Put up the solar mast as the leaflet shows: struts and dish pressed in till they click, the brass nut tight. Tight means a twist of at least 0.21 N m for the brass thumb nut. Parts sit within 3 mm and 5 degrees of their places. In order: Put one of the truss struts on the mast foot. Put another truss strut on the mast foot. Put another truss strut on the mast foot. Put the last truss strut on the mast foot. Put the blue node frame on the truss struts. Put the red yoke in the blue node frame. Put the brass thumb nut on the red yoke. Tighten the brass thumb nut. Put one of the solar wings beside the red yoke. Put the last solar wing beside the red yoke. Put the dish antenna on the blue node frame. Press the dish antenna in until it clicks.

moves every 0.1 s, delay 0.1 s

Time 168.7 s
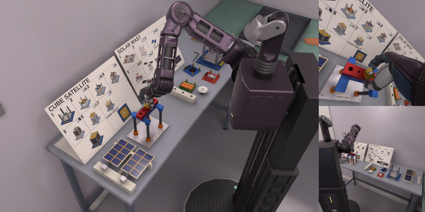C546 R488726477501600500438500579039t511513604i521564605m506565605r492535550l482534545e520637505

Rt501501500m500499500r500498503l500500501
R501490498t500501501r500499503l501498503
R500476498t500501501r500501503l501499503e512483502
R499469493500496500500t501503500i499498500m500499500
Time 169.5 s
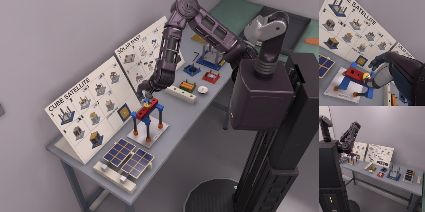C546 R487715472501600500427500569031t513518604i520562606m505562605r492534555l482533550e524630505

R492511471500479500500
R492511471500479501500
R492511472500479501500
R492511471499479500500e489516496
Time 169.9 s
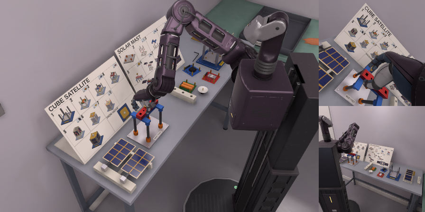C546 R483720461500600501411500546036t513515604i520564605m505563605r492534556l482533550e521634501

R492511472499479500500e489518499
R492511472500479500500e489520500
R492511472500479501500e489523500
R492510472500479501500e489526502
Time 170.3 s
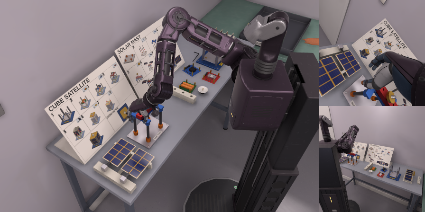C546 R480724451501600501402500520036t513515604i520564605m505563605r492534556l482533550e517640500

R492511472499479500500e490526502
R492511472499479500500e491523499
R492511472499479500500e492521496
R492510472500479501500e492523495
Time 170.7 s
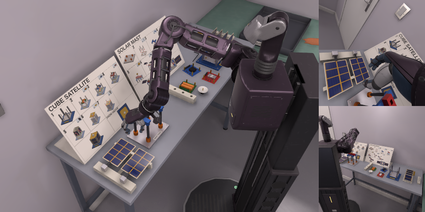C546 R476728440501600500400501492036t513515604i520564605m505563605r492534556l482533550e513649500

R492511471500479501500e493524497
R492511472500479501500e493526496
R492511472499479500500e494523493
R492510472499479500500
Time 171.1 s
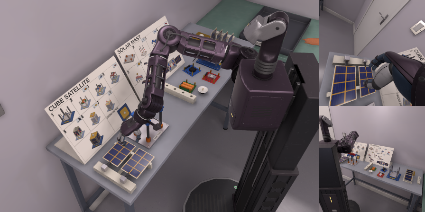C546 R473732430500600501406500465036t513515604i520564605m505563605r492534556l482533550e510658498

R493511472499479500500
R493511472500479500500e496518487
R492511472500479500500e496521485
R492511472500479500500
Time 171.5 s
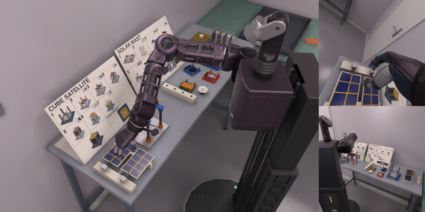C546 R470737419501600501420501440036t513515604i520564605m505563605r492534556l482533550e508664492

R492511472500479501500
R493515474500481501500
R494522477499483501500
R496525484499488501500
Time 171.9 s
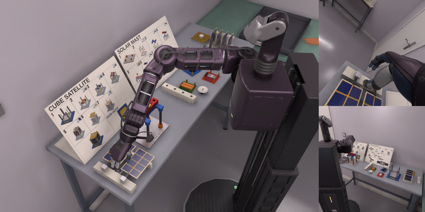C546 R467742409500600501438501422036t513515604i520564605m505563605r492534556l482533550e507671484

R498524491500493501500
R499517496
R500510499e502514501
R501505500
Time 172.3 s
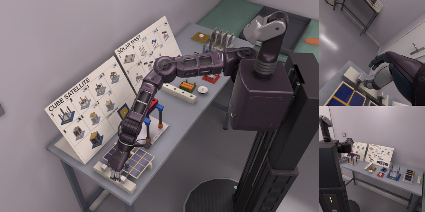C546 R465750406500600500445500416036t513515604i520564605m505563605r492534556l482533550e507681480

hold
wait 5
R501499500
hold
hold
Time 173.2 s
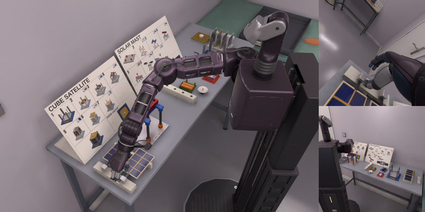C546 R465751406500600500445500417036t513515604i520564605m505563605r492534556l482533550e508683480

R501501500
R501509501
R501518503
R501521502
R501517501t500505500i500496500m500496500
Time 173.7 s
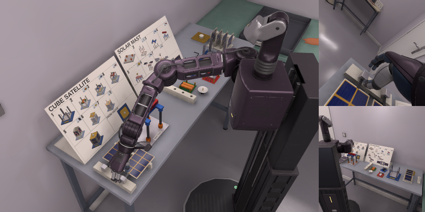C546 R465755407500600501445500417036t513515604i520564605m505563605r492534556l482533550e508685480

R501511499
R501505499i500496500m500496500
Rt500504500i500496500m500496500
Ri500496500m500496500
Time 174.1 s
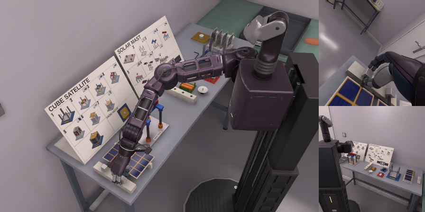C546 R465759407500600500445500417027t513519604i520559605m505559605r492534556l482533550e509689479

Rt500503500i500496500m500496500
Rt500503500i500496500m500496500
Rt500503500i500496500m500496500
Rt500503500i500496500m500498500
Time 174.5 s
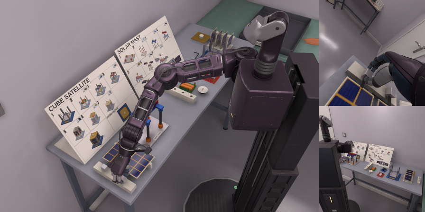C546 R465759407500600500445500417019t513523604i520555605m505555605r492534556l482533550e509689479

Rt500499500i500501500m500499500
Rt500508498i499496499m500496498r500500499l500500499
Rt501517494i499492497m500492496r500500497l500500498
R501490500t502523492i499489496m499489495l501500498
R501473500t502521492r500500498l501500498
R501454500t502521492i498489497m499489496r500500498l501500498
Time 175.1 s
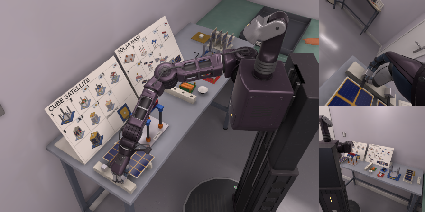C546 R465757407500600500445500417015t513525604i520553605m505553604r492534553l483533548e509688480

R501442500t502522492i498490497m500490496r500500498l500500498
R501438499r500500498l500500498
R501437499
R502437501500500499500r500500498l500500498e501464508
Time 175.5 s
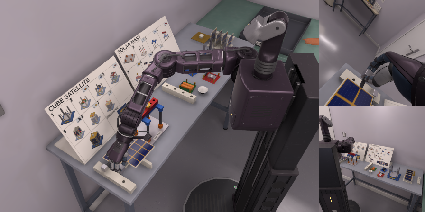C546 R465736407499600500445500417014t513525604i520553605m506552605r492534551l483533546e507677484

R503437504e503463510
R506440513r500500498l500501499e505464518
R510446524e508466529
R515456538
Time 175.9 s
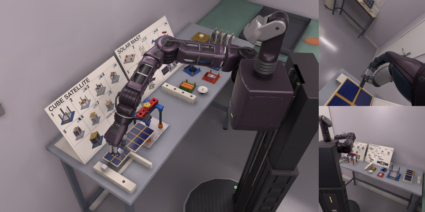C546 R467713410500600500445500417014t513525604i520553605m506552605r492534549l482533544e508663488

R519468548r499501499l500501499
R521480555
R522490558
R523495558e525497557
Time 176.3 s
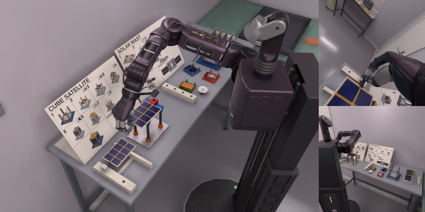C546 R473702428499600500445500417014t513525604i520553605m506552605r491535548l482534543e513654506

R523499558r500501499e529500555
R523500559e533503554
R523501558e535508551
R523501558e539510549
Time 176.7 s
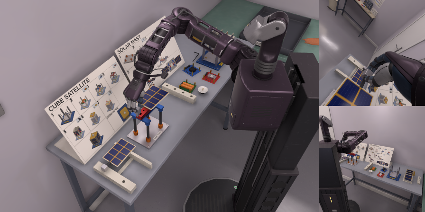C546 R481701451499600500445499417014t513525604i520553605m506552605r491535547l482535543e523654527

R523501558e542511545
R523504558e545515542
R523509558e548518539
R520518550e543519531
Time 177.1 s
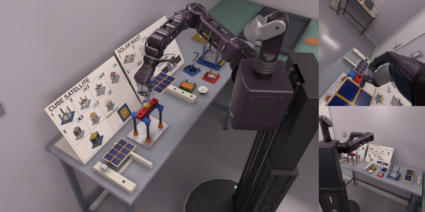C546 R490702473499600500445499417014t513525604i520553605m506552605r491535547l482535543e539658545

R516528540e535518522
R510531525
R505528512
R502520504
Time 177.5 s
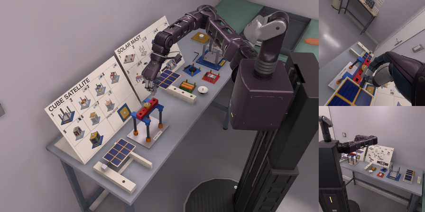C546 R495711487500600500445500417014t513525604i520553605m506552605r491535547l482535543e552665554

R501512500
R501506499
hold
R500500499
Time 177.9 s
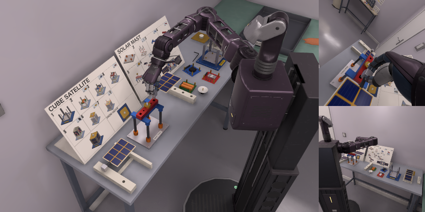C546 R495716488500600500445500417014t513525604i520553605m506552605r491535547l482535543e553668555

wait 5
R500500498
hold
hold
hold
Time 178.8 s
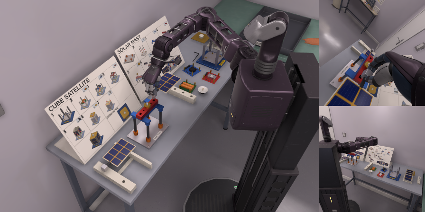C546 R495716488500600500445500417014t513525604i520553605m506552605r491535547l482535543e553668555

R500501497502500499500
R499503496504500498500
R499505496504500498500
R500506497503500498500
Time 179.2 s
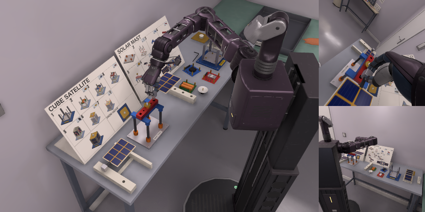C546 R495717487501600503445503417014t513525604i520553605m506552605r491535547l482535543e551667554

R501507499
R501507499
hold
hold
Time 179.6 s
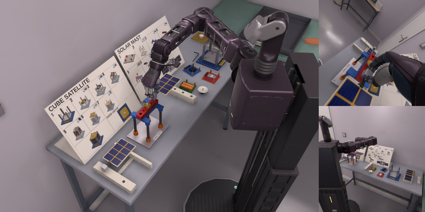C546 R495720487503600505445505417014t513525604i520553605m506552605r491535547l482535543e550668553

hold
R501504498
R501508499
R501509499
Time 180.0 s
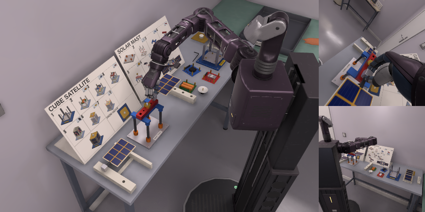C546 R495721487503600505445505417014t513525604i520553605m506552605r491535547l482535543e550668553

R500507499m499491497r500501500l500501500
hold
hold
R500501499
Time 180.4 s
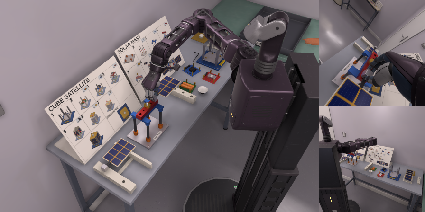C546 R495723487503600504445505417014t513525604i519552605m505552605r492536547l482535543e550669553

hold
hold
Rt501512496i500495498m500495498
R500500498t500501500i500500501m500499500
Rt500498500i500502500m500502500
